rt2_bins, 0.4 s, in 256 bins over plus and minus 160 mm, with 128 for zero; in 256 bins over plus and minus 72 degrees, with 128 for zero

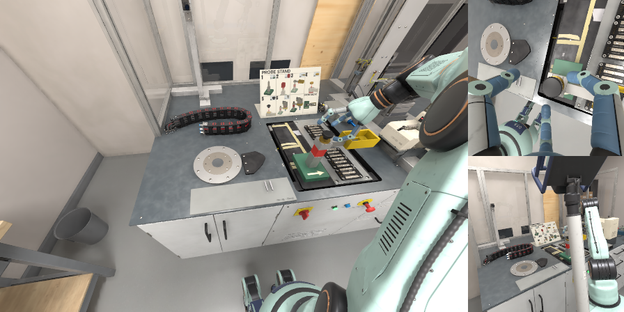R 484 -251 1116, 31 39 -87, -27 -84 -47, 81, tips 0 -55 147, 40 23 146, -38 22 145. Base. Camera 52 198 1497, 66 -10 -74, -14 -99 0

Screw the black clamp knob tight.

0 129 127 127 117 130 153 153 128 139 122 123 126 122 132 126 123 128 128 128
